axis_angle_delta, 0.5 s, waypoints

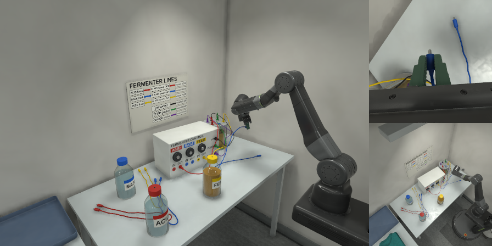R 643 -232 993, 4 -47 -88, -73 59 -35, 12. Base. Camera -115 1044 1537, 70 -64 -33, -68 -73 -3

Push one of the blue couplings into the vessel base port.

position: 9.3 -0.3 6.1; rotation: 0.65 -0.61 -0.46 31.0; gripper: 0.0
base: 0.0 0.0 0.0
